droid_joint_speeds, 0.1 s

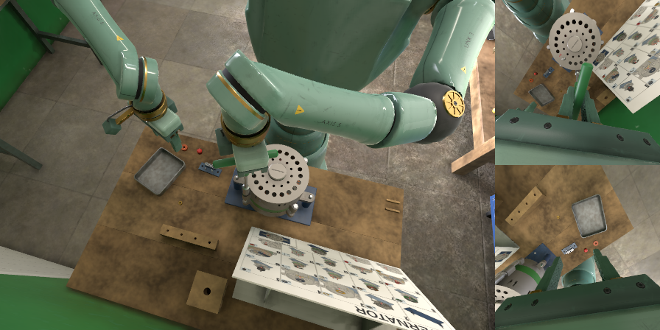R joints 110 63 -117 119 -117 89 -127, 404 -297 982, 0 0 -100, -41 -91 0, 58. L joints 90 -7 -68 70 131 -141 -114, 465 -81 1097, -1 0 -100, 89 47 0, 14. Torso joints 360. Base. Camera 675 -20 1574, -40 -11 -91, -28 96 0

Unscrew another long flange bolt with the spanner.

[0.00, 0.00, 0.00, 0.00, 0.00, 0.00, 0.00, 0.47, 0.00, 0.01, -0.07, -0.04, -0.09, 0.15, 0.29, 1.00, 0.000, 0.000, 0.000, 0.00]
